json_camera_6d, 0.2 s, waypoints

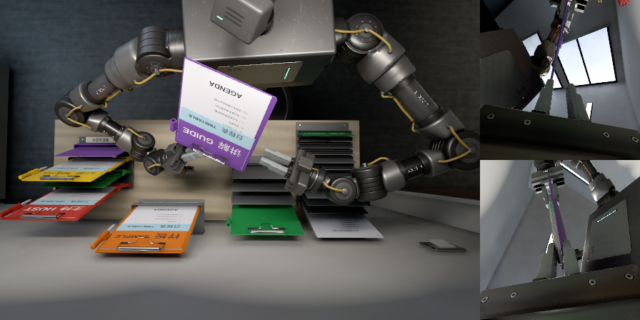R -120 -25 918, 76 -15 -63, 34 -73 60, 12. L 70 -7 811, -91 -40 3, -34 72 -60, 22. Base. Camera 2106, -1 -4 -100
{"right": {"position": [-0.120, -0.025, 0.918], "rotation": [0.547, 0.669, 0.503, 0.342, -0.727, 0.596], "gripper": 0.012}, "left": {"position": [0.070, -0.007, 0.811], "rotation": [-0.222, 0.558, 0.799, -0.339, 0.725, -0.600], "gripper": 0.022}, "base": [0.000, 0.000, 0.000]}

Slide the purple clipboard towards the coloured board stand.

{"right": {"position": [-0.120, -0.025, 0.917], "rotation": [0.550, 0.667, 0.503, 0.345, -0.730, 0.590], "gripper": 0.000}, "left": {"position": [0.062, -0.029, 0.816], "rotation": [-0.218, 0.553, 0.804, -0.339, 0.730, -0.594], "gripper": 0.023}, "base": [0.000, 0.000, 0.000]}
